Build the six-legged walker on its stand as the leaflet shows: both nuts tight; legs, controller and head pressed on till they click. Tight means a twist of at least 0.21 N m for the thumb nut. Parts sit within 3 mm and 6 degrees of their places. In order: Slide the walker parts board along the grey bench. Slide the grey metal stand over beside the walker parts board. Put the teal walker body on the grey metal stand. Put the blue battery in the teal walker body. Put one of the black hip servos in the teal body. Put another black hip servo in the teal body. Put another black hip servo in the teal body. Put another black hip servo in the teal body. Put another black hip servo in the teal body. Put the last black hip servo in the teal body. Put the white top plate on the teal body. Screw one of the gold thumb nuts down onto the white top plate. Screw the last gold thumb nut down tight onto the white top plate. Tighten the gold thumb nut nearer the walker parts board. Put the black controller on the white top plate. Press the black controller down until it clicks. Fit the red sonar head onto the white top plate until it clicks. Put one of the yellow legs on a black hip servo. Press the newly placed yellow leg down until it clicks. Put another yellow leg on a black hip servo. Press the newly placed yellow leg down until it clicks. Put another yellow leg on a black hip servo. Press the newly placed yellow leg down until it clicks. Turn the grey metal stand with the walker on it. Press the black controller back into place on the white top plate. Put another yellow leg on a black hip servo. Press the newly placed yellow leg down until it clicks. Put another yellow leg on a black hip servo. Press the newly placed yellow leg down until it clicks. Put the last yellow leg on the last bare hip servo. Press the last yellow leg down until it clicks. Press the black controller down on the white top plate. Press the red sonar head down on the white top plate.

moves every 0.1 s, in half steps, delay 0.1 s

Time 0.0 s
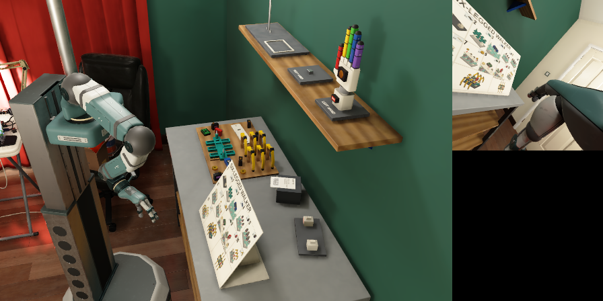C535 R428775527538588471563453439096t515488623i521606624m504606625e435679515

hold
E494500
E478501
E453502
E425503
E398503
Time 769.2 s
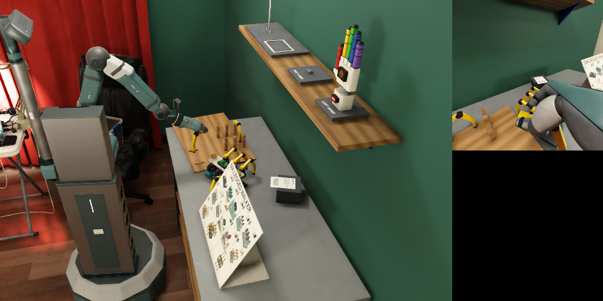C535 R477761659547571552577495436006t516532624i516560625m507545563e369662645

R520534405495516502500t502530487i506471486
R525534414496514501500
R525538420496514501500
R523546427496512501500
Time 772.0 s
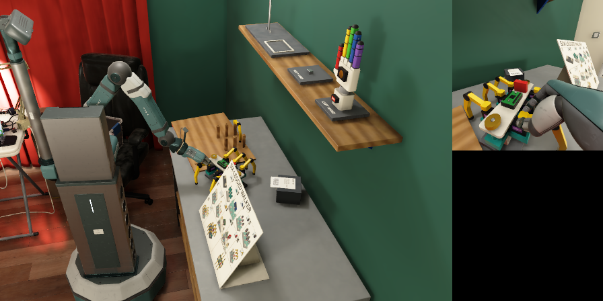C535 R484786629553576539566492425006t516532624i516560625m507545563e392674636

hold
R500508500
R500512500
R500512500
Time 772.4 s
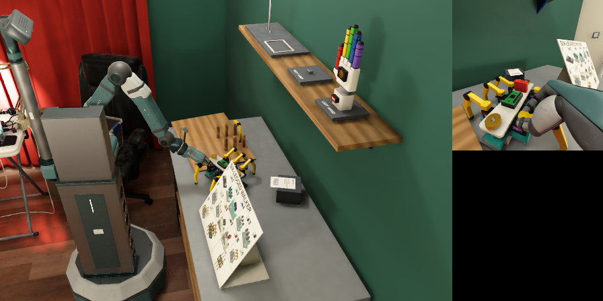C535 R484786629553575539566492425006t516532624i516560625m507545563e393674636

hold
hold
R502500501
R502492501
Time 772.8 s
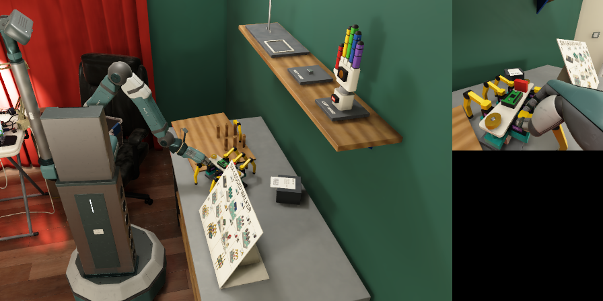C535 R483786629553575539566492425006t516532624i516560625m507545563e393674635

R500486500
R500482500
R500486500
hold
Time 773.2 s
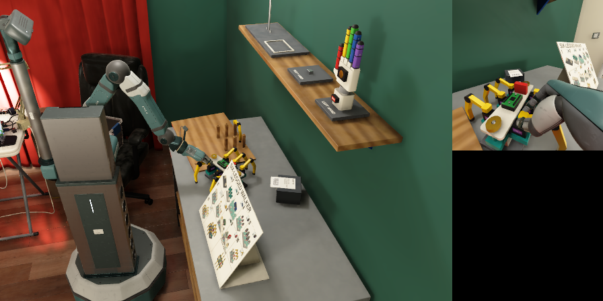C535 R483783629553576539566492425006t516532624i516560625m507545563e391673636

hold
hold
hold
R500508500
R500516500
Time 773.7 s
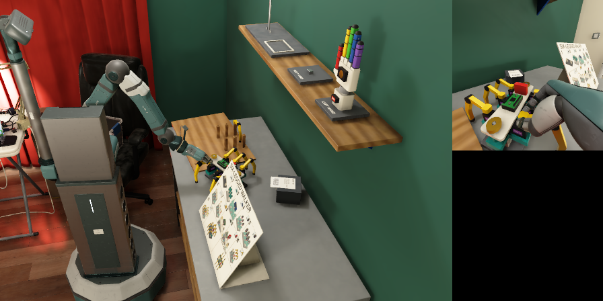C535 R484783629553576539566492425006t516532624i516560625m507545563e390672636

R504514499
hold
R501500498
hold
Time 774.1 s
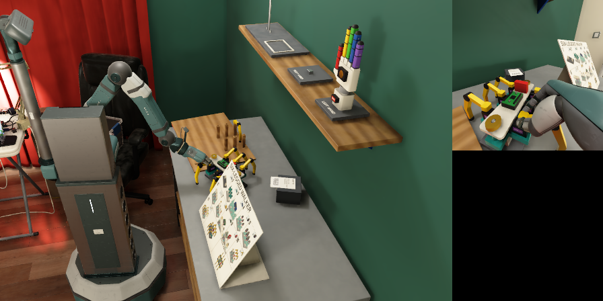C535 R484786629553576539566493425006t516532624i516560625m507545563e392674636

R496500499
R494500498
R496500501
R497500503
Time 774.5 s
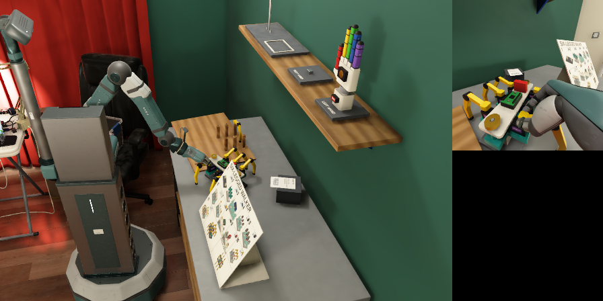C535 R483786629553576539566492425006t516532624i516560625m507545563e392674635

R501500504
hold
R504500501
hold
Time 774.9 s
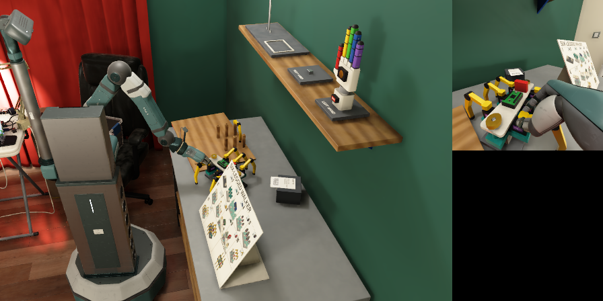C535 R483786629553576539566493425006t516532624i516560625m507545563e392674636

R503500499
R503500499
R501502498
R499502497
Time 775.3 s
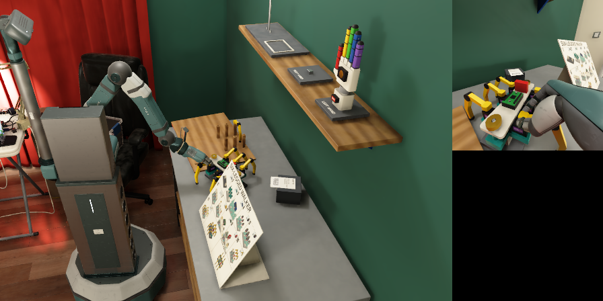C535 R484786629553576539566493425006t516532624i516560625m507545563e392674636

R497500497
R496500499
hold
R497500501
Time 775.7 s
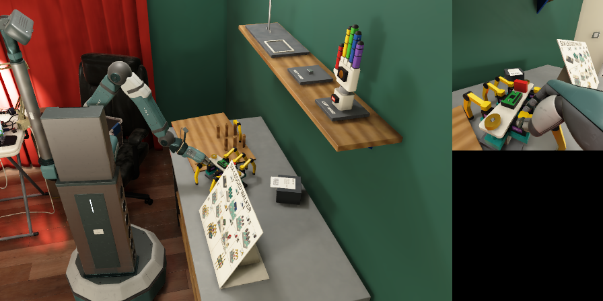C535 R483786629553576539566492425006t516532624i516560625m507545563e392674636

R499500502
hold
R501500503
R501500503
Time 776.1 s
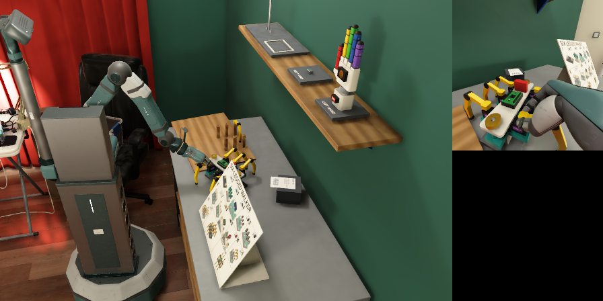C535 R483786629553576539566492425006t516532624i516560625m507545563e392674636

R502500501
R503500499
hold
R501502498
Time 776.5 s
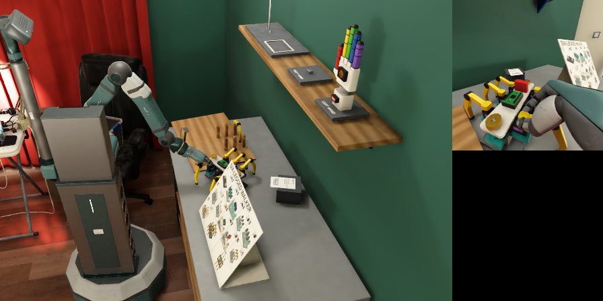C535 R484786629553576539566493425006t515532624i516560625m507545563e393674636

R498506499
R498510499t502530487i506470486
R498508499
hold
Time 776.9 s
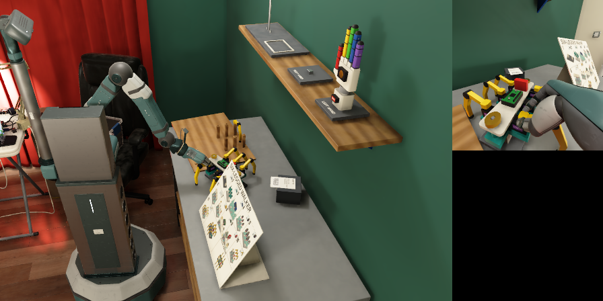C535 R484787629553576539566492425006t515532624i515560626m507545563e393675635

hold
hold
Rt501515495i503484494
Rt499500500i500499500
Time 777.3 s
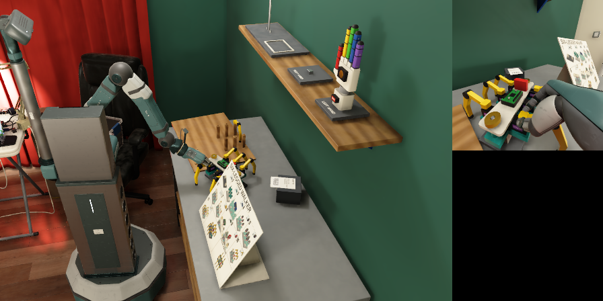C535 R484787629553576539566492425006t515532624i515560626m507545563e394675635

Rt500498500i500502500
Rt500496500i499504500
Rt500494500i499507500m500500502
Rt500494500i500507499m500497504
